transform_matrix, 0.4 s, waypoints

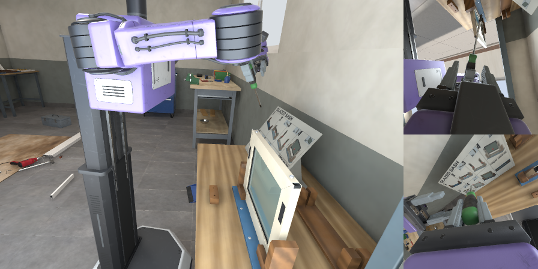R 437 135 439, 44 34 -83, -21 -86 -47, 30. L 461 221 439, -12 -85 -52, 89 -33 33, 55. Base. Camera 353 -678 496, -11 92 -37, 99 13 5
right matrix: 0.871 -0.210 0.444 0.437 -0.381 -0.860 0.341 0.135 0.310 -0.466 -0.829 0.439; gripper: 0.030
left matrix: 0.447 0.887 -0.118 0.461 0.422 -0.325 -0.846 0.221 -0.789 0.329 -0.520 0.439; gripper: 0.055
base: 0.000 0.000 0.000

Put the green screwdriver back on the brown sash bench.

right matrix: 0.882 -0.139 0.451 0.436 -0.327 -0.869 0.371 0.154 0.340 -0.474 -0.812 0.435; gripper: 0.000
left matrix: 0.447 0.887 -0.118 0.461 0.422 -0.325 -0.846 0.221 -0.789 0.329 -0.519 0.439
